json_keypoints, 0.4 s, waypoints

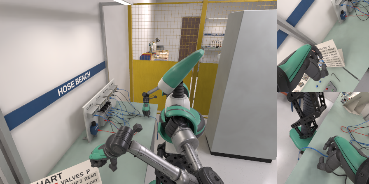R 240 -472 20, -21 1 -98, 1 100 1, 15, tips 17 26 106, 17 68 108, 6 44 74, -10 41 66, -21 39 59. L 291 480 381, 0 0 -100, -90 43 0, 10, tips 18 -29 106, 18 -65 107, 6 -43 74, -10 -40 65, -21 -39 59. Base. Camera 85 887 886, 18 -90 -40, -98 -19 -1
{"right": {"points": [265.6, -473.2, 137.4, 239.9, -489.6, 20.1, 240.3, -454.9, 20.3], "thumb": [17.4, 26.2, 105.9], "index": [17.4, 68.2, 107.6], "middle": [6.3, 43.7, 74.3], "ring": [-10.2, 40.5, 65.8], "little": [-21.1, 39.4, 59.4]}, "left": {"points": [290.1, 480.3, 500.7, 276.8, 486.5, 380.6, 304.2, 473.6, 380.8], "thumb": [17.6, -28.9, 106.0], "index": [17.6, -65.5, 107.5], "middle": [6.0, -43.1, 74.2], "ring": [-9.6, -40.4, 65.5], "little": [-21.1, -38.9, 59.3]}, "base": [0.0, 0.0, 0.000]}

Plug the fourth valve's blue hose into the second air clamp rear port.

{"right": {"points": [264.3, -472.4, 113.8, 239.0, -489.0, -3.6, 239.4, -454.5, -3.5], "thumb": [17.4, 26.1, 105.9], "middle": [6.2, 43.7, 74.1], "ring": [-10.3, 40.8, 65.2], "little": [-21.4, 39.4, 58.8]}, "left": {"points": [289.7, 480.6, 500.7, 276.4, 486.7, 380.7, 303.8, 473.8, 380.8], "thumb": [17.2, -28.3, 106.3], "index": [17.2, -65.8, 107.3], "middle": [6.0, -43.2, 74.4], "ring": [-9.6, -40.5, 65.0], "little": [-20.9, -38.9, 59.3]}, "base": [0.2, 0.0, 0.000]}
